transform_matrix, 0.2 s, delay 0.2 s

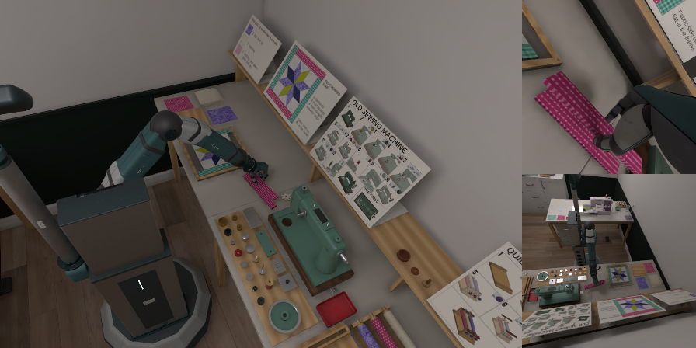R 93 -598 75, -14 -4 -99, 24 -97 0, 15, tips 15 26 124, 15 68 125, 7 43 69. Base. Camera -772 -122 1247, 58 -32 -75, -41 -91 7
matrix: 0.961 0.236 -0.142 0.093 0.233 -0.972 -0.037 -0.598 -0.146 0.002 -0.989 0.075; gripper: 0.015; thumb: 0.015 0.026 0.124; index: 0.015 0.068 0.125; middle: 0.007 0.043 0.069
base: 0.000 0.000 0.000

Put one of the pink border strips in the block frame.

matrix: 0.961 0.236 -0.142 0.094 0.233 -0.972 -0.037 -0.598 -0.147 0.002 -0.989 0.075; gripper: 0.001; thumb: 0.015 0.030 0.124; index: 0.015 0.064 0.124
base: 0.048 0.000 0.001
